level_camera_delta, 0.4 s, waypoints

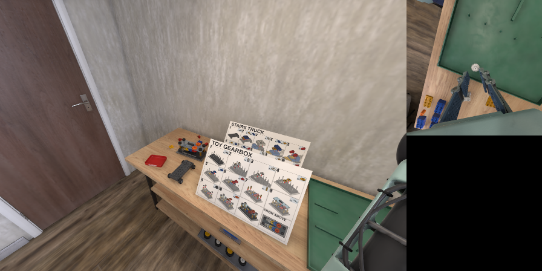R 668 532 102, -1 100 0, -8 0 100, 30. Base. Head 14 31. Camera 630, 0 52 86, 100 0 0

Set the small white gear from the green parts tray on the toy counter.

R501506501500506499500
